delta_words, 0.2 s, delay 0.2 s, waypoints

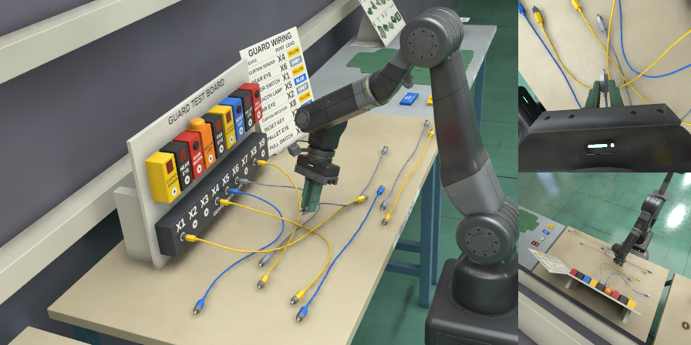R 45 815 1359, -29 93 -23, -62 0 78, 15. Base. Camera 914, -5 46 89, 100 10 0

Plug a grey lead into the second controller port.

R left 65 up 18 near 13 cw 18 close 15 B500500500
